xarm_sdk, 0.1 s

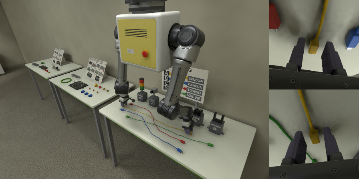R 208 -217 28, 2 -21 -98, 100 8 0, 34. L 140 446 28, -2 21 -98, -99 -13 0, 34. Base. Camera -674 -573 876, 61 64 -47, 70 -72 -6
right.set_servo_cartesian([208.2, -217.0, 28.3, 179.8, 12.4, 94.6])
right.set_gripper_position(306)
left.set_servo_cartesian([139.9, 445.7, 28.2, -179.8, 12.1, -82.7])
left.set_gripper_position(305)
base.move(0.0, 0.0, 0.0)

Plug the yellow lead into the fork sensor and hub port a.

right.set_servo_cartesian([208.2, -217.0, 19.3, 179.8, 12.3, 94.6])
left.set_servo_cartesian([139.9, 445.7, 19.2, -179.8, 12.1, -82.7])
base.move(0.0, 0.1, 0.0)
